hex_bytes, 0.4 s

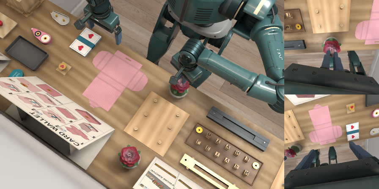R -121 869 565, 0 100 0, -83 0 56, 110. L 167 972 435, 0 100 0, -64 0 77, 11. Base. Camera 1120, 1 94 35, 100 -2 0

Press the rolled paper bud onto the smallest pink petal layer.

8008008008008008000007F3810844800800800EB4800800800
